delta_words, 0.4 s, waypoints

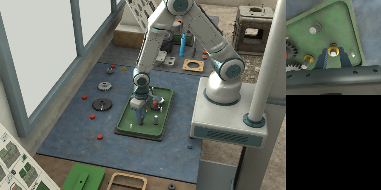R -1 995 1165, 0 100 0, -50 0 -86, 28. Base. Camera 1039, 0 60 80, 100 -1 0

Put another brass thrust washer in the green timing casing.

R down 11 tipaway 0 close 5 B500500500
